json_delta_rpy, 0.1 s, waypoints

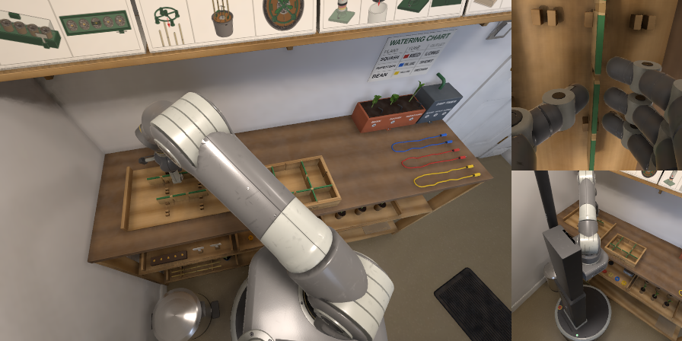R 482 522 70, 11 3 -99, 95 29 11, 14, tips 0 -20 176, 30 17 178, 0 17 178, -30 17 178. Base. Head 5 58. Camera 8 163 885, 53 5 -85, 9 -100 0

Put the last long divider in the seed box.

{"arm": {"position": {"x": 1.5, "y": 0.7, "z": -11.1}, "rotation": {"roll": 0.2, "pitch": -0.1, "yaw": -0.9}, "thumb": {"thumb_x": 0.0, "thumb_y": 0.2, "thumb_z": -0.6}, "index": {"index_x": 0.0, "index_y": -0.3, "index_z": -0.6}, "middle": {"middle_x": 0.0, "middle_y": 0.7, "middle_z": -0.6}, "ring": {"ring_x": 0.0, "ring_y": 0.7, "ring_z": -0.6}}, "base": {"forward": -0.1, "left": 0.0, "turn_left": 0.0}, "head": {"pan": 1.0, "tilt": 0.0}}
